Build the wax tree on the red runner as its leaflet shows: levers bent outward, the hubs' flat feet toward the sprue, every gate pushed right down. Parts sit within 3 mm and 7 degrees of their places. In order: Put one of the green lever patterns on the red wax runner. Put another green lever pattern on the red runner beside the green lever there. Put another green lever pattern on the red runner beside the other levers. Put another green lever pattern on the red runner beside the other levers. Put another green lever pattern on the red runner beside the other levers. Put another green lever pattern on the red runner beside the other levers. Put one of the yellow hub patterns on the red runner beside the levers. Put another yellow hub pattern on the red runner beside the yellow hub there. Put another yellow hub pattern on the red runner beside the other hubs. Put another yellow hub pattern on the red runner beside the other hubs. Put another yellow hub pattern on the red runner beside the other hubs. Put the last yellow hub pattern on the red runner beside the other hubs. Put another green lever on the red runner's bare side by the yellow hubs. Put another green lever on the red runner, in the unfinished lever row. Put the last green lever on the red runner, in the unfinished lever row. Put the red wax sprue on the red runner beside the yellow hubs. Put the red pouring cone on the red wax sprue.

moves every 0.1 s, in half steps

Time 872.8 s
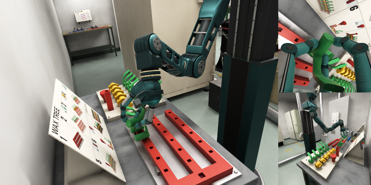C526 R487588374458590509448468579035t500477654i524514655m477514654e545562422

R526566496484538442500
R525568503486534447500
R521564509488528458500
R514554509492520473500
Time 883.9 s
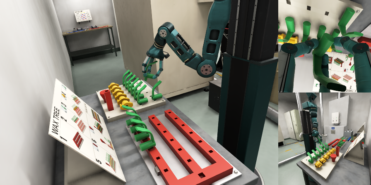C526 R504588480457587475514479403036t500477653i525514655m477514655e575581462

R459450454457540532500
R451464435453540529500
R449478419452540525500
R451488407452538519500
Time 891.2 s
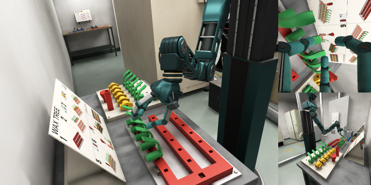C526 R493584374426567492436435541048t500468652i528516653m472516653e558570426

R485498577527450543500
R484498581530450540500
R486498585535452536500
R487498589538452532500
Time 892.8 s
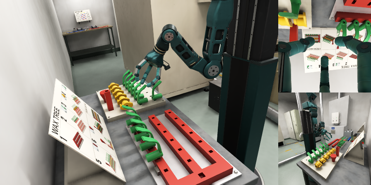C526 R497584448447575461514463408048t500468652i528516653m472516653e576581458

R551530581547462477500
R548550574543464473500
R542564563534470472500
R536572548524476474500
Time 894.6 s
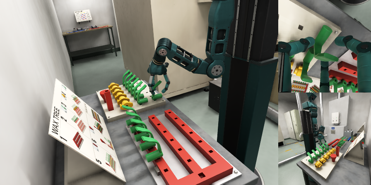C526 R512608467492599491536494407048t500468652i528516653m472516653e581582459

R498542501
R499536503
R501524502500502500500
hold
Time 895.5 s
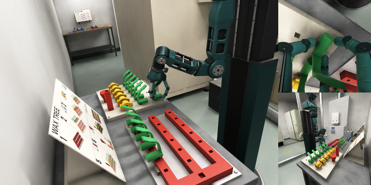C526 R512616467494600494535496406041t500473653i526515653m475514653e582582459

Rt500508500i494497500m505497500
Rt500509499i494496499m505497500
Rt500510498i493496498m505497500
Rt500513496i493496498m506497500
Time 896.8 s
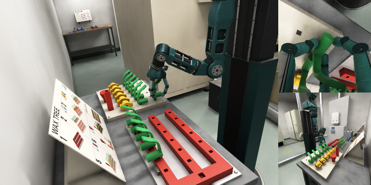C526 R512612467494600494535496406035t500477654i524514654m477513655e581582459

R497448508495506510500
R491436516491514521500
R481426518484524532500
R472424515480530538500
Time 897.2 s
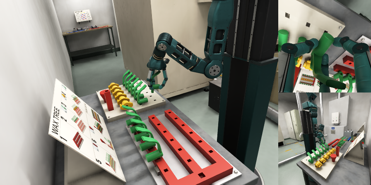C526 R509599469480597489527495404035t500477654i524514654m477513655e579581459

R459428505475534542500
R449434490469536542500
R441444469464538540500
R439454448459540537500
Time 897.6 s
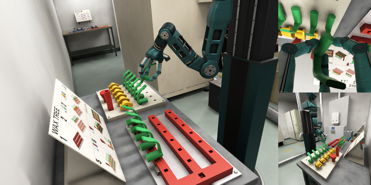C526 R500587468453586480508482402035t500477654i524514654m477513655e574581460

R442468428455538534500
R449480413451538530500
R457490401449536524500
R463496392449536518500
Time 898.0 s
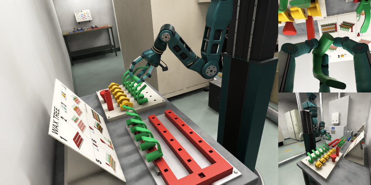C526 R488580453428564473489451413035t500477654i524514654m477513655e574581457

R469502388449536513500
R472504382450536509500
R477504380453534505500
R482502376453534501500
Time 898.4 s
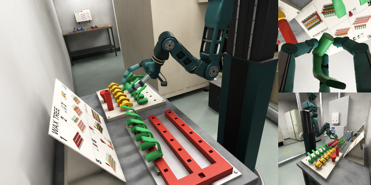C526 R481580426415546474474421444035t500477654i524514654m477513655e572580453

R490502375454536498500
R494502374453538495500
R500502373455538489500
R504500372457538484500
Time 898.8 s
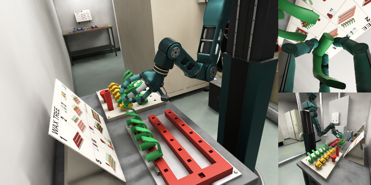C526 R479580401411542484461410480035t500477654i524514654m477513655e565577442

R508498372459540482500
R514496375459542477500
R519496379461542472500
R525496383464542467500
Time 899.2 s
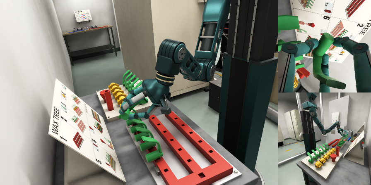C526 R482580375415553498448417519035t500477654i523514654m477513655e557569424

R529498392466544462500
R532500400467544459500
R536508415470546456500
R539520429471546453500
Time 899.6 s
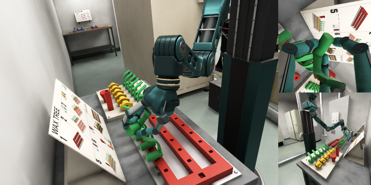C526 R489581355434575508440441554035t500477654i523514654m477513655e550556409

R537532447473546453500
R535544463477544451500
R535558480478544449500
R532568494480544448500
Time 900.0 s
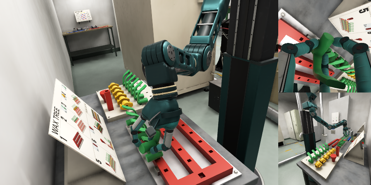C526 R498590346467594511447472580035t500477654i523514654m477513655e545550405

R528574506484540453500
R523572515487534460500
R516560513491522476500
R507542508495512487500
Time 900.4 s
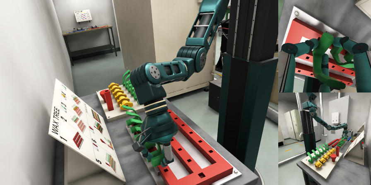C526 R504603347495600507463492592035t500477654i523514654m477513655e543552410

R501522504
hold
R500500500
hold
hold
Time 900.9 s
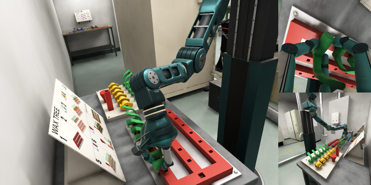C526 R505607348499600506465494594035t500477654i523514654m477513655e543553411

R501500502
R501504502499502498500
R500508500
R500510500
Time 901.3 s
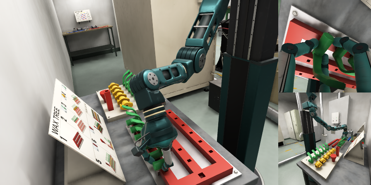C526 R505608348500600506466495594035t500477654i523514654m477513655e543553411

R500510500
R500512500
R500512500
R500510500
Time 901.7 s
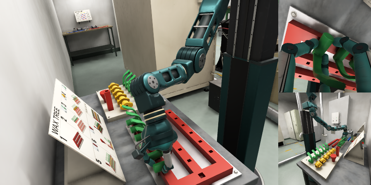C526 R505611348500600505466495594035t500477654i523514654m477513655e543553411

R500512500
R500510500
hold
hold
Rt500502499i496498499m504498499
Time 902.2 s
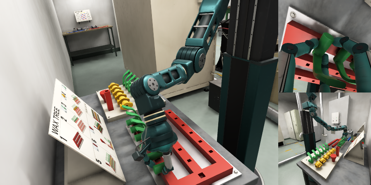C526 R505612348500600505466495594035t500477654i523514654m477513655e542553411

Rt500501500i499500500m501500500
R501504502t500499500i501500500m499500500
Ri502501500m498501500
Rt500499499i502501500m497502500
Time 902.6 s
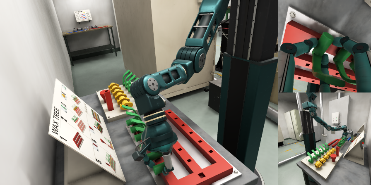C526 R505612348500600505466495594037t500475654i524514654m476514655e543553411

R501502502t500498500i503502500m497502500
Rt500494499i506503499m494503499
Rt500491498i506504498m494503498
Rt500494499i503502499m497502498
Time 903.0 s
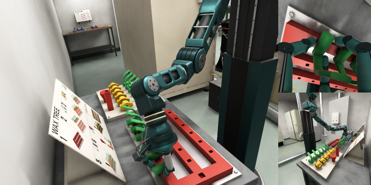C526 R505613348500600505466495594048t500469653i529517654m471516654e543553411

Rt500499499i499499499m500500498
R500490500t500498500i501500500m499501499
R498474501t500494500i504502500m495503500
R498452501498498501500m495503500
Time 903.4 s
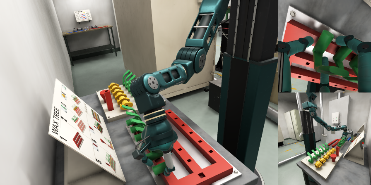C526 R505610348500600505466495594054t500464653i531518653m469518653e543553411

R500430500496496501500
R503420501496494501500
R501422504497494503500
R505426509497490503500
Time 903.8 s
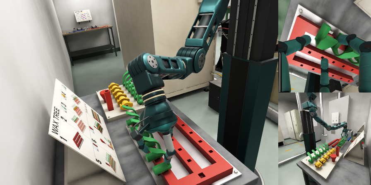C526 R505597348498600503463497593062t500460653i534519653m466520653e542553411

R513428512496482506500
R526438511495476508500
R542456507494470511500
R555480502492464512500
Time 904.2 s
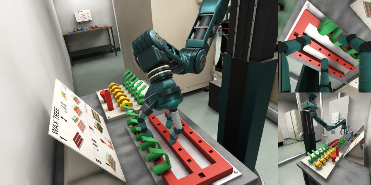C526 R509582351491600497449498586062t500460653i534519653m466520653e544555412

R561498498491462510500
R562512495491464510500
R562520495491464510500
R565528496491464510500
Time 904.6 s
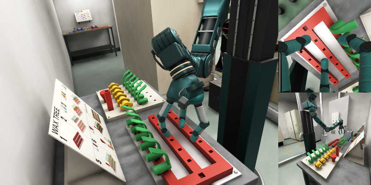C526 R522584349485598487428498569062t500460653i534519653m466520653e552561414

R565532496491464510500
R564534494490466508500
R558532495490468508500
R548528496491474505500
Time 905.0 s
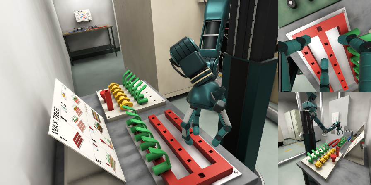C526 R535590348483596476413497550062t500460653i534519653m466520653e560568419

R533520498493482505500
R519512499496490501500
R506504500498496501500
R502502499500498500500
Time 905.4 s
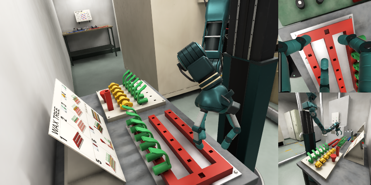C526 R540593348483594472409496542062t500460653i534519653m466520653e563570421

hold
R500500500
B497500496
B489500485
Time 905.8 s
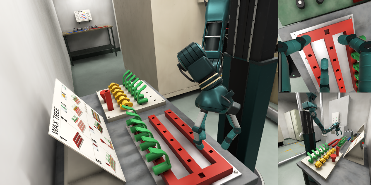C526 R540593348483594472409496542062t500460653i534519653m466520653e563570421

B477501469
B465501453
R505496507 B455502441
B448503432
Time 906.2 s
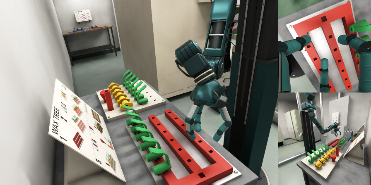C526 R538594360480595474415496552062t500460653i534519653m466520653e570570430

B445504425
B445504426
B448503431
B454503440
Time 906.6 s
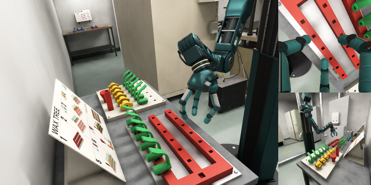C526 R539593382475594479428496569062t500460653i534519653m466520653e585570444

B462502450
B473501465
R497502497 B486501482
B500500491
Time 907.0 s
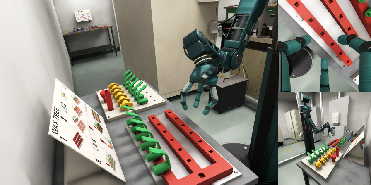C526 R543593393472594482436496576062t500460653i534519653m466520653e594570450

B515500486
B529500473
B543499458
B553498446
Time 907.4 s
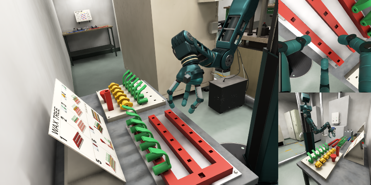C526 R528593400471594484441496580062t500460653i534519653m466520653e583570454

R493502505 B561497439
B564496437
B563496438
R501498502 B558497443
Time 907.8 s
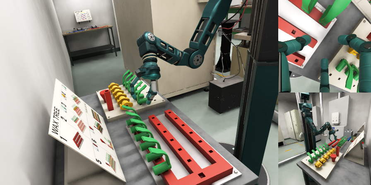C526 R491594428469595489456496590062t500460653i534519653m466520653e556570471

B550498453
B539498463
R507498497 B525499476
B510499490
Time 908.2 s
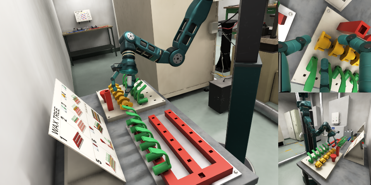C526 R471594448469595492466497594062t500460653i534519653m466520653e539570484

R508496493
R508496493
hold
hold
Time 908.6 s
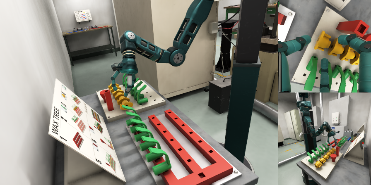C526 R471593448468594493466496594062t500460653i534519653m466520653e539570484

hold
hold
hold
hold
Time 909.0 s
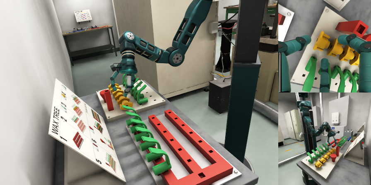C526 R470593449468594492466496594062t500460653i534519653m466520653e539570484

hold
hold
hold
hold
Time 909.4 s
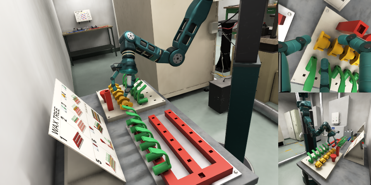C526 R470593449468594492466496594062t500460653i534519653m466520653e539570484

hold
hold
hold
R500512504500500496500
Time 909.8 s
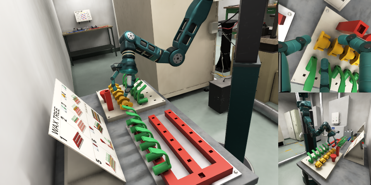C526 R471593449468594492466496594062t500460653i534519653m466520653e539570484

R497528510502498493500
R497548514504498488500
R498562516505500485500
R496570517504500488500
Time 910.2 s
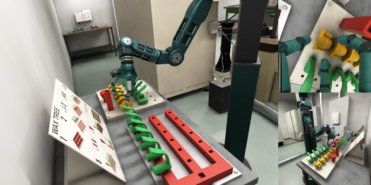C526 R470600451474596494465497594062t500460653i534519653m466520653e538569485

R494568513503500492500
R497554508
R498536505
R501518502
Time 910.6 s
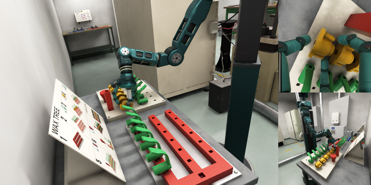C526 R470614453479598496465497594062t500460653i534519653m466520653e539570485

hold
R500500500
hold
Rt500503500i496498500m503498500
Rt500506500i495497500m505497500
Ri495497500
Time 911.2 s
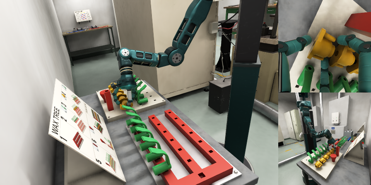C526 R469614453479598496465497594059t500462653i532519653m467519653e539570485

Rt500506500i495497500m505497500
Rt500506500i494497500m505497500
Rt500506500i494497500
Rt500501500i494497500m502499500
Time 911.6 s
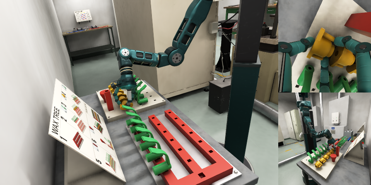C526 R469614453479598496465497594046t500469653i526515653m473516653e539570485

Rt500509497i489494495m510494496
Rt500517493i479488489m521488490
Rt500525489i473484483m528484484
Ri476486486m524486487
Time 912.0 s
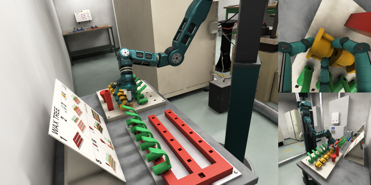C526 R469615454479598496465496594036t500470653i521512651m479512650e539570486

R502498499t500526488i477486487m521487489
Rt500525489m519488490
R501498502i478486488m519488490
Ri478486487m519487489
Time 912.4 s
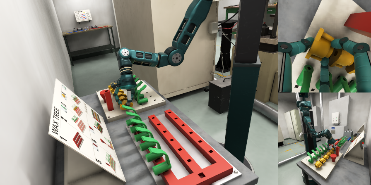C526 R469614454479598496465496594034t500470652i520512651m480511650e539570486

R501498502i479485487m519487489
Ri479485487m518487489
Ri479485487m518486489
R501500502i479484488m518486490
Ri480484488m518486490
Ri480484488m517486490
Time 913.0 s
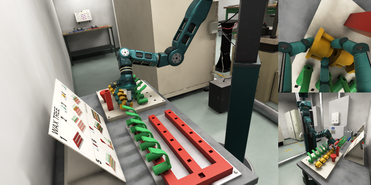C526 R469614454479598496465497594034t500470652i520512651m480511651e539570486

Ri480483487m517485489
Ri480483487m517485489
R501494502t500526489i481483487m517485489
R503482501i481482487m517484489
R500470500i481482487m517484489
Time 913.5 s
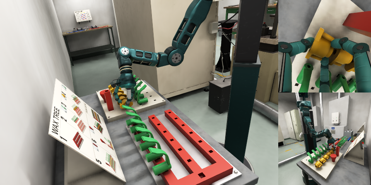C526 R469613454479598496465497594034t500470652i520512651m480511651e539570486

R502464499i481482487m516484489
R508458493t500526488i482482487m516484489
R519452482i482482487m516484489
R535450463499500498500i482482488m515484490
